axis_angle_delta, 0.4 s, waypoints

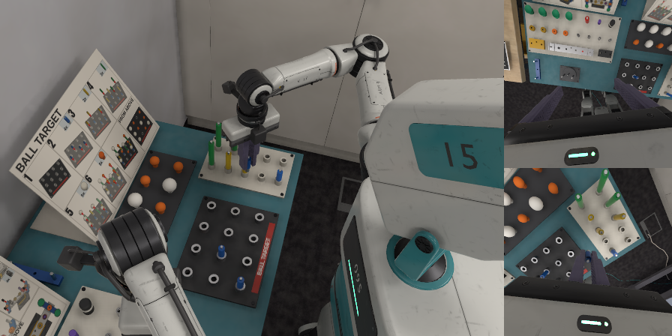R 303 -422 997, 0 -1 -100, -88 -48 0, 14. L 470 59 1216, 0 0 -100, 0 -100 0, 128. Camera 374 313 1949, -7 -60 -80, -100 4 6

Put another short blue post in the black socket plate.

right position: -1.1 14.0 -4.4; rotation: 0.98 -0.21 0.05 0.3; gripper: 0.0
left position: 0.0 0.0 0.0; rotation: -0.90 0.43 0.04 0.1
